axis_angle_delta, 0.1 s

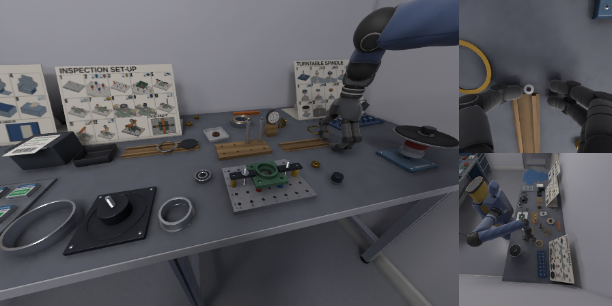R 640 -435 8, -1 0 -100, -100 -7 1, 44, tips 0 -34 158, 15 32 160, -15 32 160. Base. Head -3 34. Camera 142 -10 318, 83 -4 -56, -5 -100 0

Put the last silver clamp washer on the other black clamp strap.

position: 0.0 0.0 -0.3; rotation: 0.26 -0.73 0.63 0.1; gripper: 4.4; thumb: 0.0 0.0 0.0; index: 0.0 0.0 0.0; middle: 0.0 0.0 0.0
base: 0.0 0.0 0.0
